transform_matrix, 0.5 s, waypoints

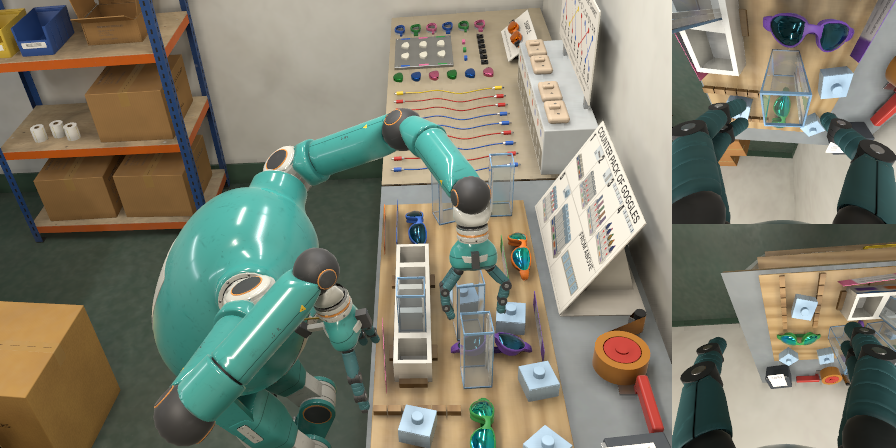R 297 -386 267, 25 0 -97, 0 100 0, 126, tips 0 -75 146, 12 74 147, -12 74 147. L 497 -172 200, 3 -31 -95, 100 7 1, 82, tips 0 50 145, 12 -49 147, -12 -49 147. Base. Camera 421 -1213 1220, -13 79 -60, 99 9 -11
right matrix: -0.968 0.002 0.251 0.297 0.002 1.000 -0.001 -0.386 -0.251 0.000 -0.968 0.267; gripper: 0.126; thumb: 0.000 -0.075 0.146; index: 0.012 0.074 0.147; middle: -0.012 0.074 0.147
left matrix: -0.060 0.998 0.027 0.497 0.949 0.065 -0.309 -0.172 -0.310 0.007 -0.951 0.200; gripper: 0.082; thumb: 0.000 0.050 0.145; index: 0.012 -0.049 0.147; middle: -0.012 -0.049 0.147
base: 0.000 0.000 0.000

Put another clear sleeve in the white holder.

right matrix: -0.968 0.002 0.250 0.298 0.002 1.000 -0.001 -0.386 -0.250 0.000 -0.968 0.267
left matrix: -0.061 0.998 0.025 0.500 0.949 0.065 -0.308 -0.184 -0.309 0.005 -0.951 0.160; gripper: 0.057; thumb: 0.000 0.037 0.145; index: 0.012 -0.037 0.147; middle: -0.012 -0.037 0.147
